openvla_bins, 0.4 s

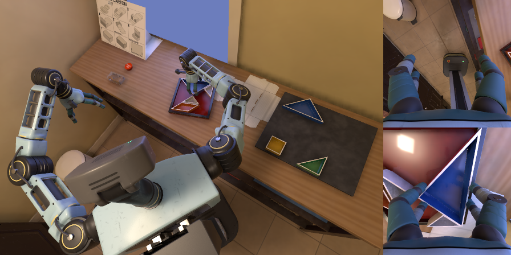R 21 -230 1126, 16 40 90, 24 -90 36, 73, tips 19 -44 131, 19 45 131, -19 45 131, -19 -46 131. L -452 -75 879, 15 41 90, 87 -48 8, 112, tips 19 66 131, 19 -66 131, -19 -66 131, -19 66 131. Base. Camera 963, -15 -41 -90

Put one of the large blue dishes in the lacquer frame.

128 129 130 128 128 128 131 128 123 130 127 135 130 127 135 131 128 122 130 128 128 128 128 128 128 255 128 128 128 128 128 128 128 128 128 128 128 128 128 128 128
